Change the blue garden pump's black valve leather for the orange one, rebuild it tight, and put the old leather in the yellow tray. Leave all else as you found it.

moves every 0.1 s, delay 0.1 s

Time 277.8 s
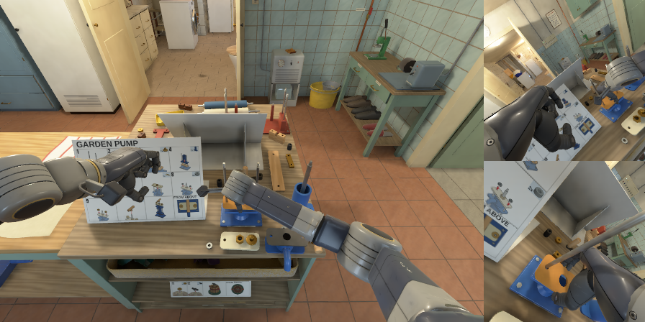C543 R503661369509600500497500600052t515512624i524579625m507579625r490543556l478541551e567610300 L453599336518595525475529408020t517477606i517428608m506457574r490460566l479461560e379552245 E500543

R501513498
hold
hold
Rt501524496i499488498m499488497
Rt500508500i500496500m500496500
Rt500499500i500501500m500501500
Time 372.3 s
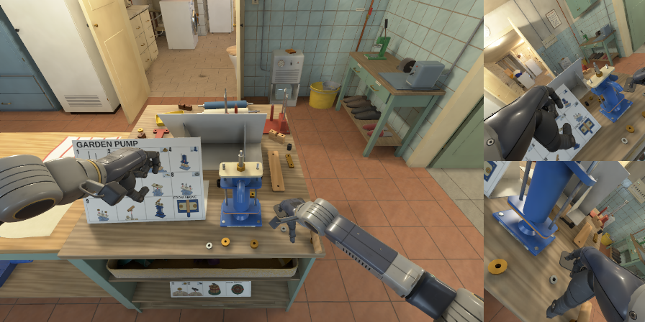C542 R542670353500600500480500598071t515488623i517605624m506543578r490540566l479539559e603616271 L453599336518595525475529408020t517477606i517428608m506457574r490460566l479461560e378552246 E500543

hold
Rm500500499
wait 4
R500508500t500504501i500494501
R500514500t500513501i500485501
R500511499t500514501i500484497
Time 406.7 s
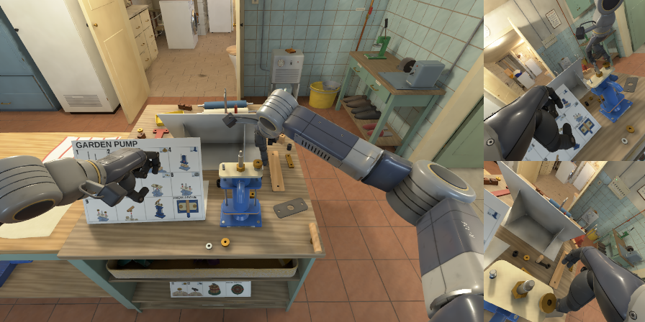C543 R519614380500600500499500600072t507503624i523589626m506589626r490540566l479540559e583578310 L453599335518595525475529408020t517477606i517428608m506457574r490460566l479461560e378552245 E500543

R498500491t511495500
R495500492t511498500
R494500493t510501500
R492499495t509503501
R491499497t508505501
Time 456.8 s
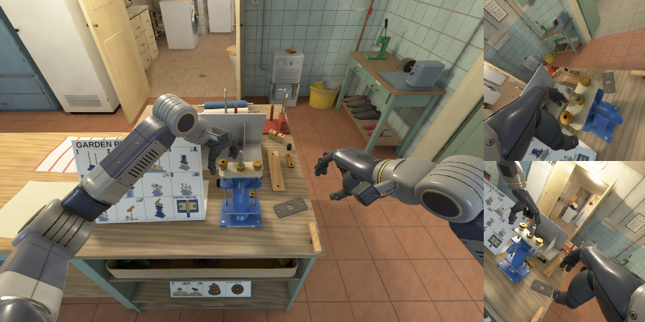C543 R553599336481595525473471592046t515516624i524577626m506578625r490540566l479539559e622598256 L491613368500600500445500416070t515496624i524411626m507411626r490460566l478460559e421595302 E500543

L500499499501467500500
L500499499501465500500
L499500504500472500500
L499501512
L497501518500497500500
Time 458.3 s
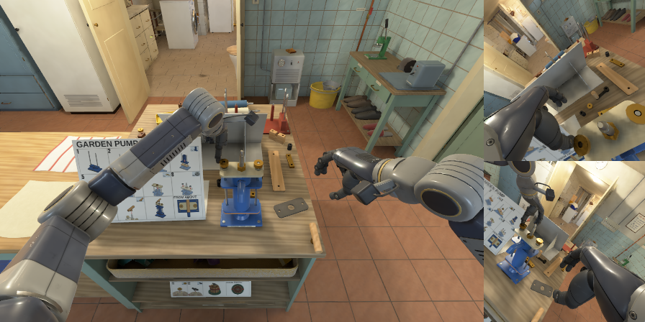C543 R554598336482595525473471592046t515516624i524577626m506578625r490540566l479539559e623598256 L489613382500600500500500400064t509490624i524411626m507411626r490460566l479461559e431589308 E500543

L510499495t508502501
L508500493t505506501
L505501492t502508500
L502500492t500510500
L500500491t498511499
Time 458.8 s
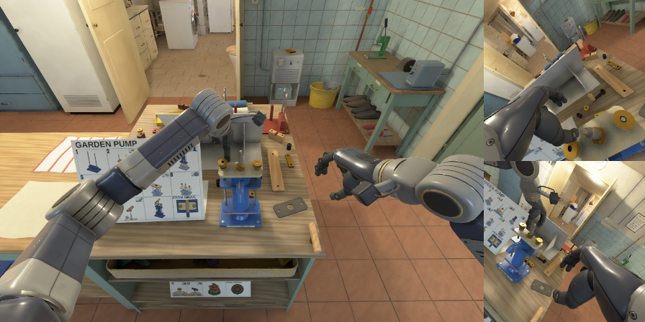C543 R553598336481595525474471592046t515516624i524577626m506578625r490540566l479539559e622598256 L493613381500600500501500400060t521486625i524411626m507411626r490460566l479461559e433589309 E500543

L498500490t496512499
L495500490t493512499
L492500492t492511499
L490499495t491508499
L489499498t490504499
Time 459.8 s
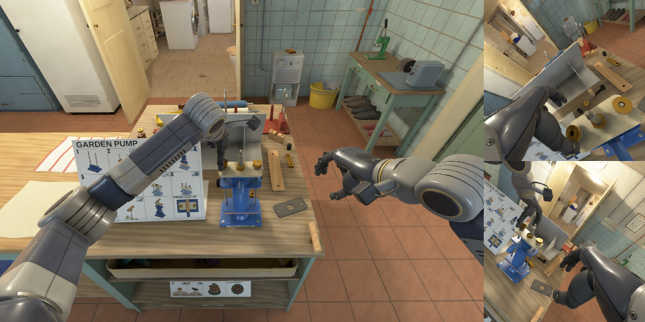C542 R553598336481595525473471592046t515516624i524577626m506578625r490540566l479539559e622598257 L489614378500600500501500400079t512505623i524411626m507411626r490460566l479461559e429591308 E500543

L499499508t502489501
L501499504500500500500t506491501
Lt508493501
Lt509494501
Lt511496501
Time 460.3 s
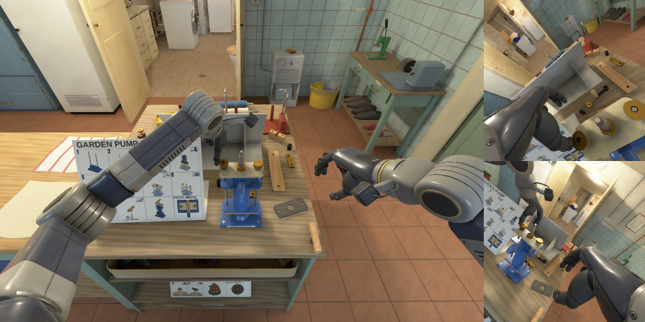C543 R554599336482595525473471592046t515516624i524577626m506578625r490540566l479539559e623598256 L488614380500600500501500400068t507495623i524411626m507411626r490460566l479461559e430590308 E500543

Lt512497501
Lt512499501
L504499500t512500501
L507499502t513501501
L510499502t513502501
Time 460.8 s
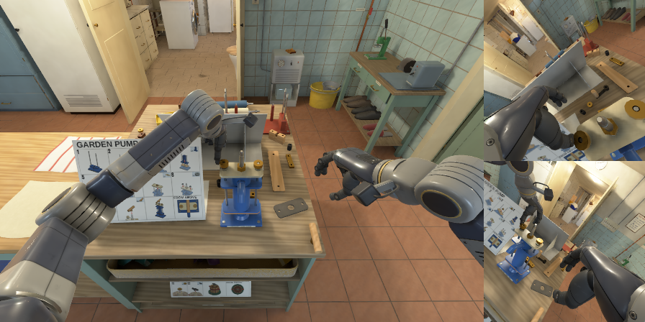C543 R554599336482595525473471592046t515516624i524577626m506578625r490540566l479539559e623598256 L487614381500600500501500400065t511491624i524411626m507411626r490460566l479461559e430590308 E500543

L512500501t513504501
L512500498t513507500
L511500495t510510500
L508501493t506512499
L504500492t500512499
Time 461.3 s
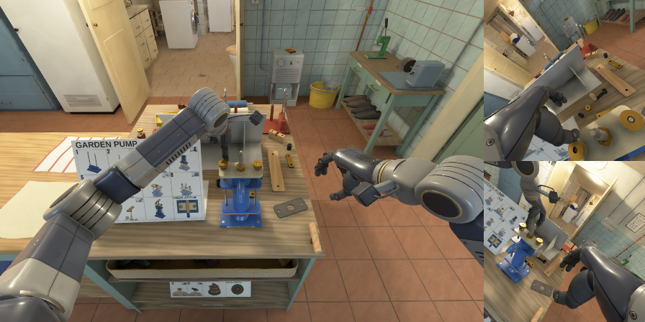C543 R554599336482595525473471592046t515516624i524577626m506578625r490540566l479539559e622598255 L491614382500600500500500400061t521487625i524411626m507411626r490460566l479461559e433589309 E500543

L501499491t499509499
L499499491t497507499
L497500493t496503500
L495499493t494501500
L493499494t492499500
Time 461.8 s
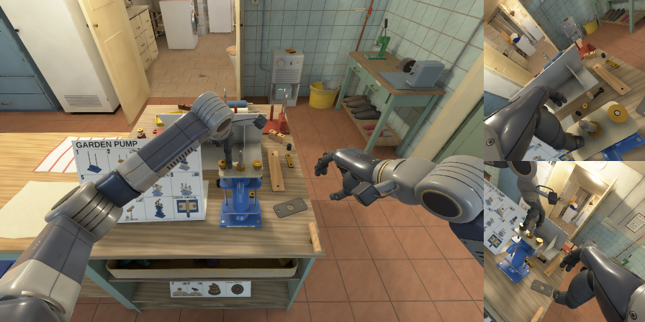C543 R553599336481595525474471592046t515516624i524577626m506578625r490540566l479539559e622598256 L493614378500600500501500400075t524501624i524411626m507411626r490460566l479461559e432590308 E500543

L492499495t491497500
L491500498t489496500
L490500500t488494500
L490499504t488492500
L490499507t489490500
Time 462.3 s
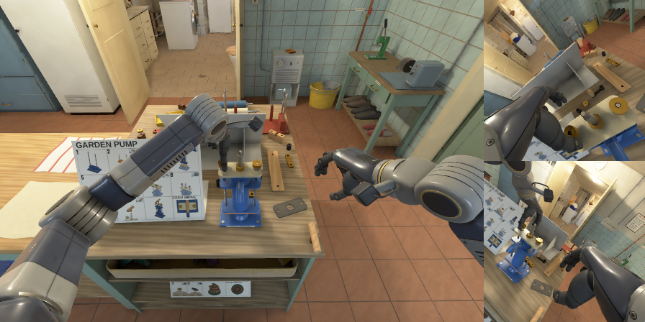C542 R553599336481595525474471592046t515516624i524577626m506578625r490540566l479539559e622598257 L490614376500600500501500400077t520503624i524411626m507411626r490460566l479461559e429591308 E500543

L493500510t492488500
L497500511t497487500
L502500508t502490501
L505499505t505494501
L507498502t506498501
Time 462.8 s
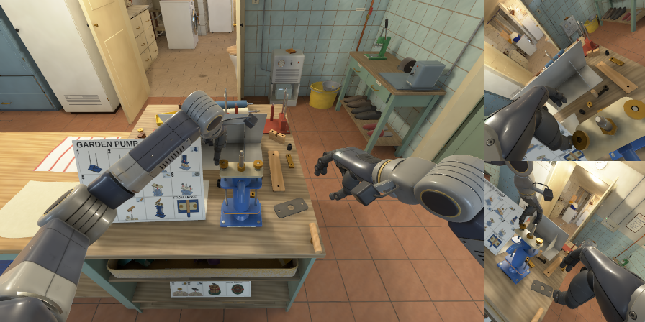C543 R554599336482595525473471592046t515516624i524577626m506578625r490540566l479539559e623598256 L488614380500600500501500400067t507493623i524411626m507411626r490460566l479461559e430591307 E500543

L508498501t508500501
L509499499t509503501
L510500497t510506501e504496503
L509500494t511509500
L508501490t511512500
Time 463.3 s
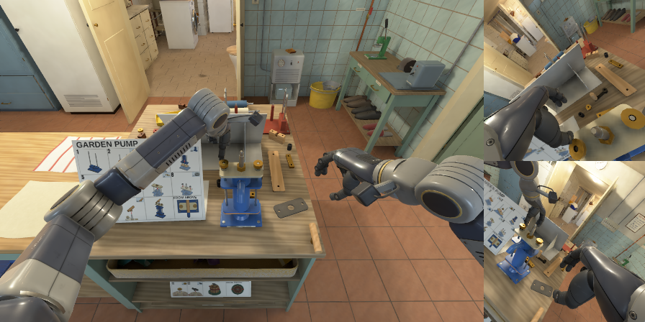C543 R554599336482595525473471592046t515516624i524577626m506578625r490540566l479539559e623598256 L491614382500600500500500400059t509485624i524411626m507411626r490460566l479461559e433589309 E500543

L505501488t509515500
L502501488t505518499
L497501490t499517499
L495500492t496511499
L493500495t495505499
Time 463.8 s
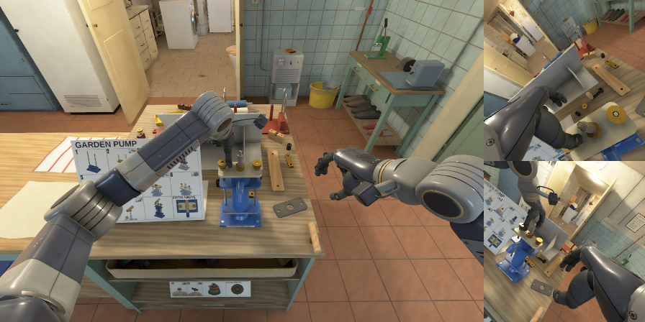C543 R553598336481595525474471592046t515516624i524577626m506578625r490540566l479539559e622598256 L493614379500600500501500400071t523497624i524411626m507411626r490460566l479461559e432590308 E500543

L492500497t494501500
L492500498t494497500
L491500500t493495501
L490499503t492493500
L490499506t491491500
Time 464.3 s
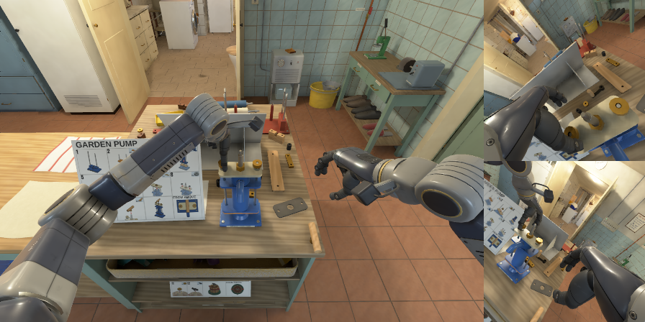C542 R553598336481595525474471592046t515516624i524577626m506578625r490540566l479539559e622598256 L490614377500600500501500400079t520505624i524411626m507411626r490460566l479461559e429591308 E500543

Lt491488500
L495499506t492486500
Lt498486500
Lt503489500
Lt505491501
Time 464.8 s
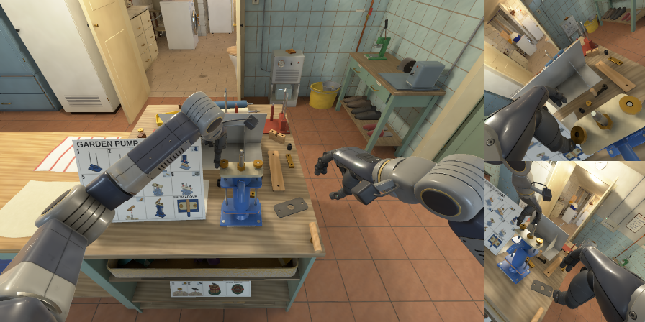C542 R554598336482595525473471592046t515516624i524577626m506578625r490540566l479539559e623598257 L488614379500600500501500400071t508497623i524411626m507411626r490460566l479461559e429591307 E500543

Lt507493501
L502499499t508495501
L502499502t510496501
L502499505t511497501
L505499506t511498501
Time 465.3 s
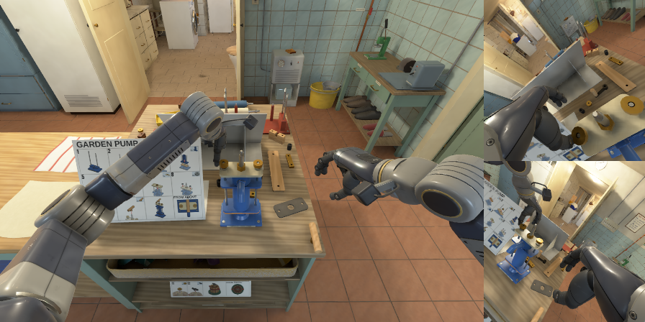C542 R554598336482595525473471592046t515516624i524577626m506578625r490540566l479539559e623598257 L487614379500600500501500400066t509492623i524411626m507411626r490460566l479461559e429591307 E500543

L508499506t511498501
L510499503t511500501
L512499500t511502501
L512499497t511506501
L511499495t509509500
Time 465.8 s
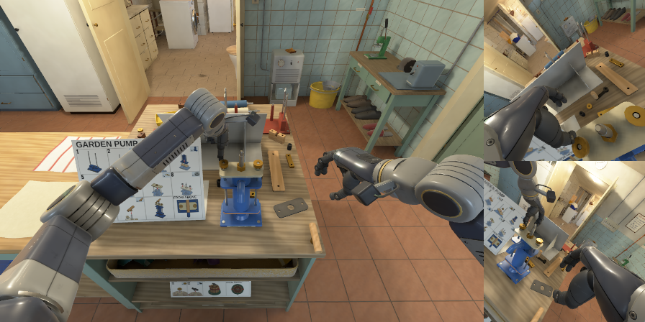C543 R554598336482595525473471592046t515516624i524577626m506578625r490540566l479539559e623598256 L489614382500600500501500400061t515487625i524411626m507411626r490460566l479461559e432589308 E500543

L508500493t505512500
L505500491t501512499
L502500491t497510499
L499500492t496508499
L496500493t494505500
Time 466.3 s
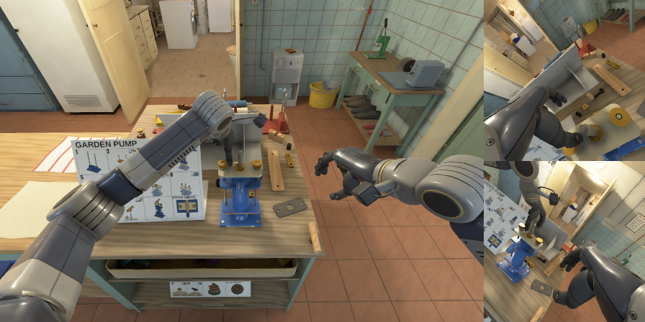C543 R553598336481595525474471592046t515516624i524577626m506578625r490540566l479539559e622598256 L493614379500600500501500400071t524497625i524411626m507411626r490460566l479461559e433590309 E500543

L494500492t493502500
L492500493t491500500
L491499495t490498500e492499498
L490499499t490496500
L490499502t491494500
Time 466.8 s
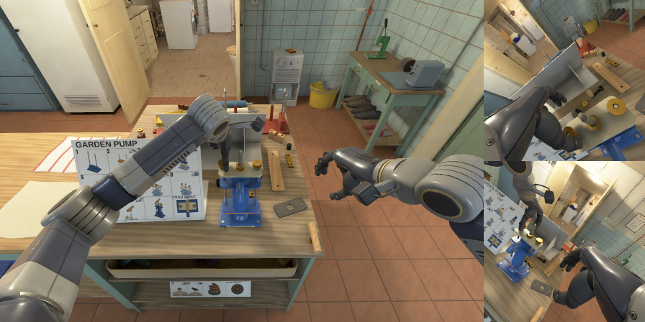C543 R553598336481595525474471592046t515516624i524577626m506578625r490540566l479539559e622598256 L491614376500600500501500400077t519503624i524411626m507411626r490460566l479461559e430591308 E500543

L491500505t492491500
L493500507t495489500
L496499508t498488500
L500499508t502488500
L503499508t505490501
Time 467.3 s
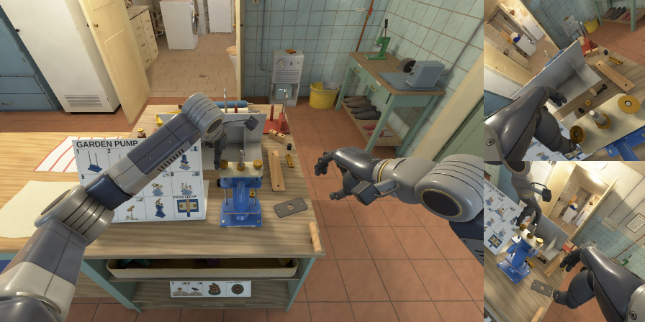C542 R554598336482595525473471592046t515516624i524577626m506578625r490540566l479539559e623598257 L488614379500600500501500400073t508499623i524411626m507411626r490460566l479461559e429591308 E500543

L506498506t507493501
L508498503t508495501
L509498501t509499501
L510499499t510502501
L511499496t511505501
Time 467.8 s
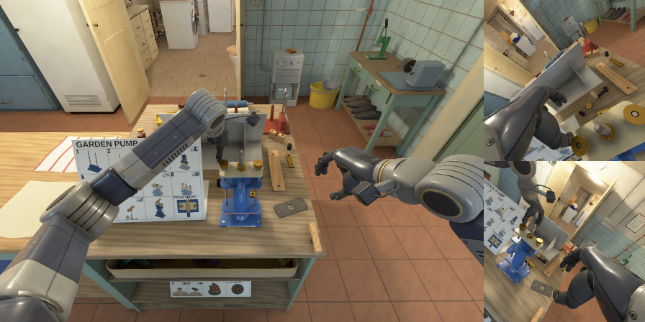C543 R554598336482595525473471592046t515516624i524577626m506578625r490540566l479539559e623598256 L489614382500600500501500400061t509487624i524411626m507411626r490460566l479461559e432589308 E500543

L510500493t511508501
L509501491t510512501
L505502489t507516500
L501502488t502517500
L496501490t497516499
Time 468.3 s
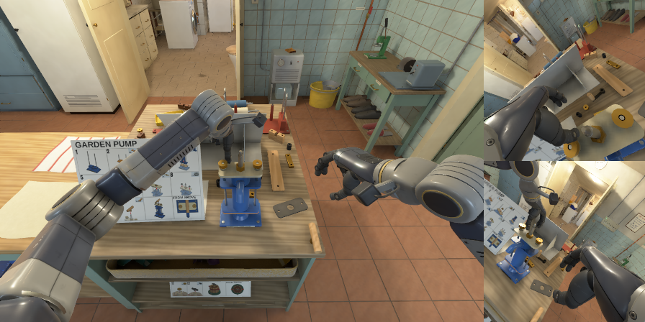C543 R553598336481595525474471592046t515516624i524577626m506578625r490540566l479539559e622598256 L493614380500600500501500400062t523488625i524411626m507411626r490460566l479461559e433590308 E500543

L493500493t495510499
L492500495t494505499
L493500497t493501499
L492499499t492497500
L491499501t492494500
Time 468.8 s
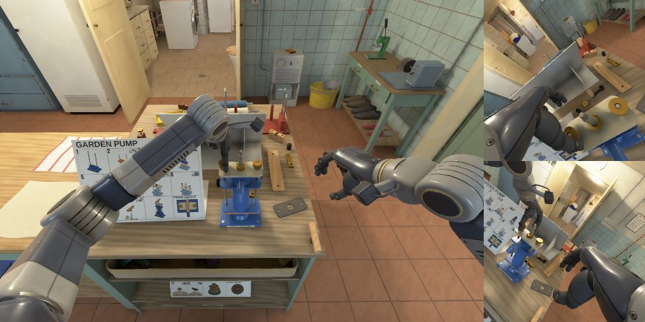C543 R553598336481595525473471592046t515516624i524577626m506578625r490540566l479539559e622598256 L491615377500600500501500400079t521505624i524411626m507411626r490460566l479461559e430591307 E500543

L492500504t491492500
L493500507t492490500
Lt493488500
Lt497488500
L500499503t502489500
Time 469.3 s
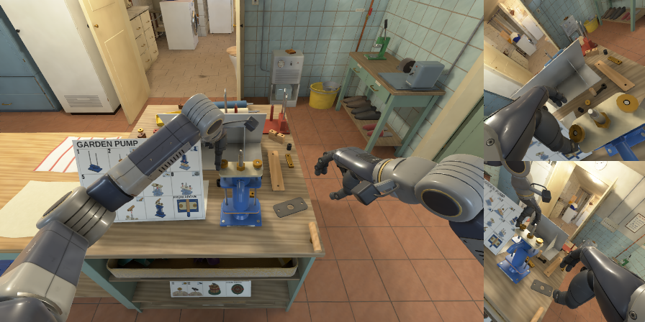C542 R554598337481595525473471592046t515516624i524577626m506578625r490540566l479539559e622598257 L488615379500600500501500400075t510501623i524411626m507411626r490460566l479461559e429592308 E500543

Lt505492501
Lt506494501
L502498501t507495501
L503498504t509496501
L505498506t509496501
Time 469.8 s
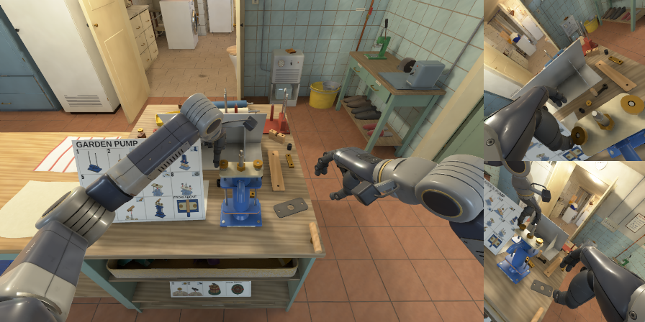C542 R554598336482595525473471592046t515516624i524577626m506578625r490540566l479539559e623598256 L487615379500600500501500400068t509494623i524411626m507411626r490460566l479461559e429592307 E500543

L508499507t510497501e505493504
L510498505t511497501
L512498502t512498501
L513498499t513500501
L513498496t513504501
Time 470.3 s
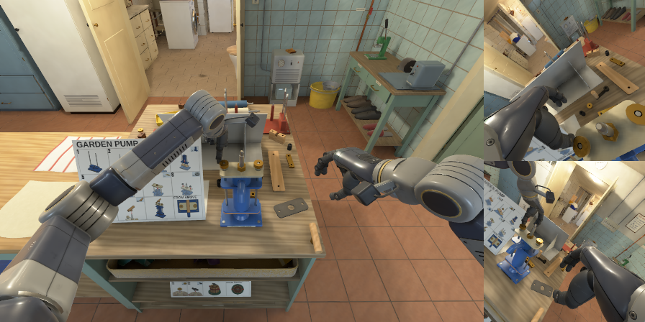C543 R554599336482595525473471592046t515516624i524577626m506578625r490540566l479539559e623598256 L489615382500600500500500400063t511489624i524411626m507411626r490460566l479461559e432589308 E500543

L512499492t511508501
L508500490t506511500
L503500490t501510500
L499499490t498508499
L496500492t496506499
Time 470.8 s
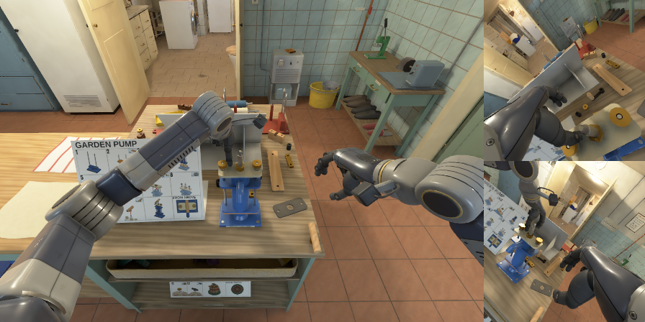C543 R553599336481595525474471592046t515516624i524577626m506578625r490540566l479539559e622598256 L493615380500600500501500400068t525494625i524411626m507411626r490460566l479461559e432590309 E500543

L494500494t495504499
L493500495t493502499
L492499496t492500500
L490499499t490498500
L489500501t488497500
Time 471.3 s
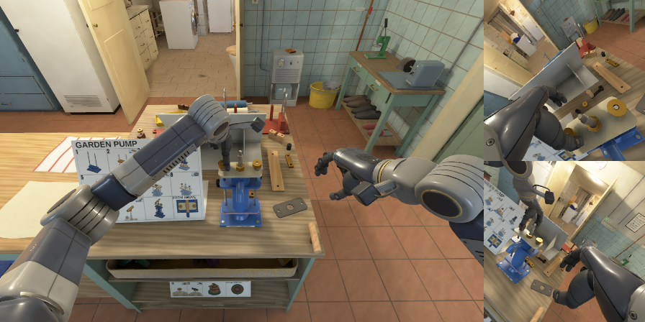C543 R553599336481595525474471592046t515516624i524577626m506578625r490540566l479539559e622598256 L491615377500600500501500400074t524500624i524411626m507411626r490460566l479461559e430591307 E500543

L489500504t487495500
L489500506t485493500
L490500509t484490500
L492500511t482487500
L493500513t481484500
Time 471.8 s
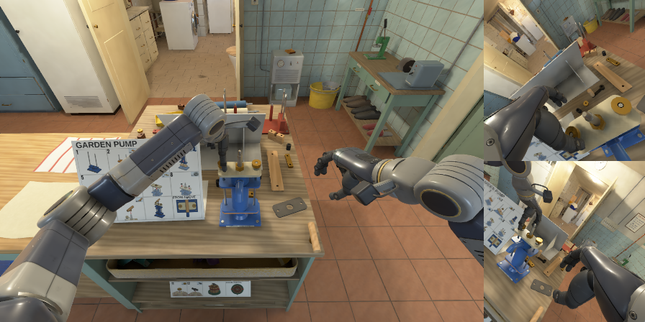C542 R553599337481595525474471592046t515516624i524577626m506578625r490540566l479539559e621598257 L489615378500600499501499400080t524506623i524411626m507411626r490460566l479461559e429591308 E500543

L494500514t480480499
L496499514t480477499
L497499513t480473499
L498499513t481472498
L498499512t484471498
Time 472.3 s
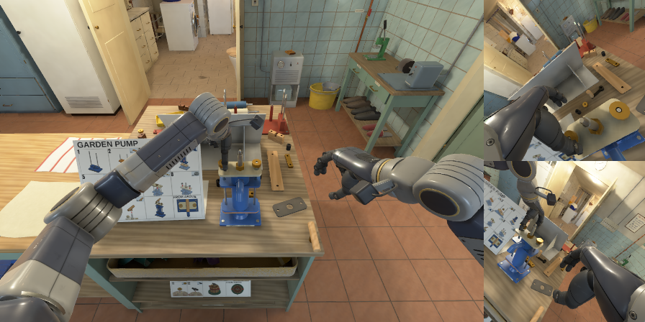C542 R553598337481595525473470592046t515516624i524577626m506578625r490540566l479539559e621598259 L491615380500600499501499400083t516509623i524411626m507411626r490460566l479461559e431591311 E500543

L498499510t485471498
L496499506t485472498
L493500500t484479497
L492500494
L494499489t493503499e493500498
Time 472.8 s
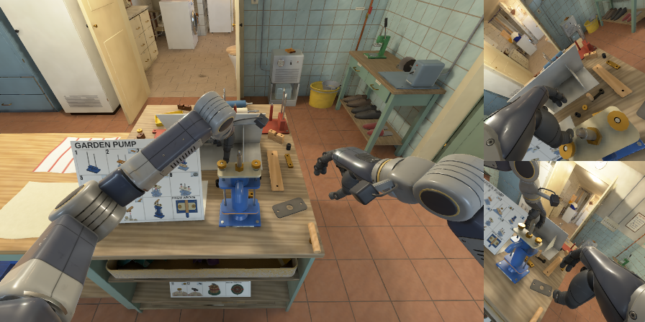C543 R553599336481595525474471592046t515516624i524577626m506578625r490540566l479539559e621598256 L493615380500600500502500400052t507478622i524411626m507411626r490460566l479461559e432590308 E500543

L495498488t496510501
L495499490t501518503
L495501491t505524504
L493501487t508528503
L492502481t512528502
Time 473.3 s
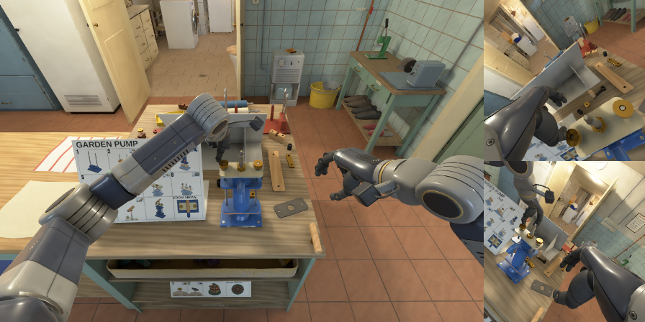C543 R554599336481595525474471592046t515516624i524577626m506578625r490540566l479539559e622598255 L490614377500600500501500400049t499476621i524411626m507411626r490460566l479461559e430591307 E500543

L495500485t514521500
Lt508504500
Lt504495501
Lt502492501
hold
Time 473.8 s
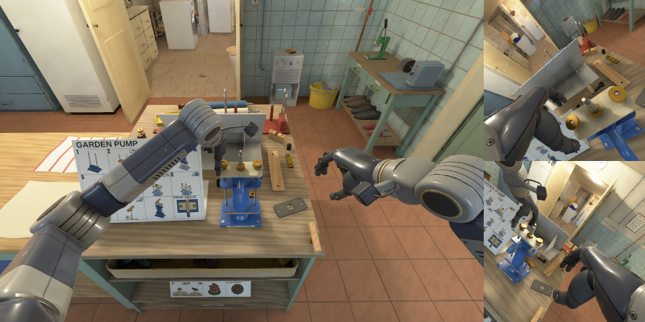C542 R553599336481595525474471592046t515516624i524577626m506578625r490540566l479539559e622598256 L488615373500600500501500400075t514501624i524411626m507411626r490460566l479461559e427593306 E500543

hold
L504498489t500493500i500506500m500508500
L508497482500497500500t500488500i500510500m500512500
L506498486500483500500i500510500m500512500
L502499495500468500500t500491500i500509500m500506500
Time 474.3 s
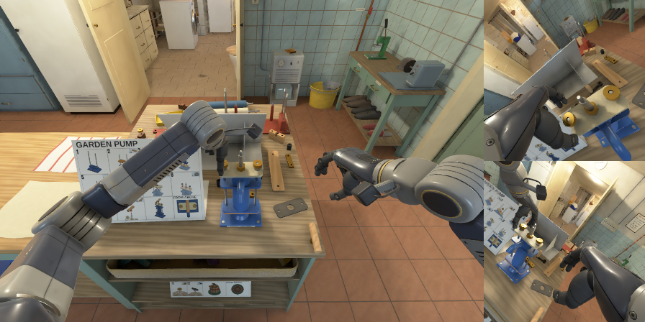C543 R554599336481595525473471592046t515516624i524577626m506578625r490540566l479539559e622598256 L490614369500600500503500400059t515491625i524416626m507418626r490460566l479461559e427594305 E500543

L501499499500460500500t500497500m500503500e532490513
L501499500500461500500t500497500
L500499499500476501500i500502499m500502499
L499499498500492501500t500492499i500505499m499505499r500500498l500500499
Lt500499500i500499500m499500500r499500500l500501500
